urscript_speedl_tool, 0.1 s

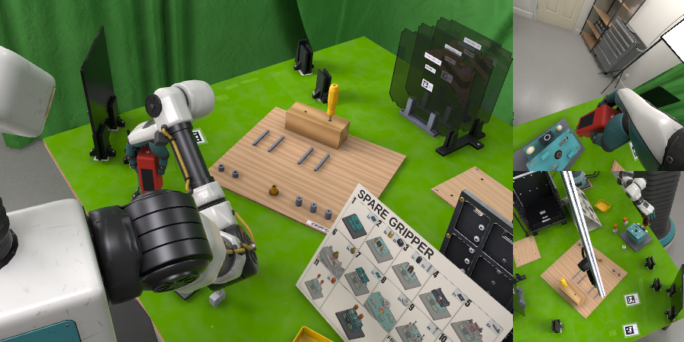R -211 806 925, 0 100 0, -95 0 32, 36, tips 9 22 124, 20 71 126, 4 75 126, -12 63 121, -28 67 109. Base. Camera 1088, 2 66 75, 100 -3 0

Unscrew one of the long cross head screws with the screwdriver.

speedl(in_tool([0.007, 0.009, -0.003, 0.00, 0.00, 0.00]), a=5)
rq_move(200)
set_thumb([0.000, 0.000, 0.000])
set_index([0.000, 0.000, 0.000])
set_middle([0.000, 0.000, 0.000])
set_ring([0.000, 0.000, 0.000])
set_little([0.000, 0.000, 0.000])
set_base([0.000, 0.000, 0.00])
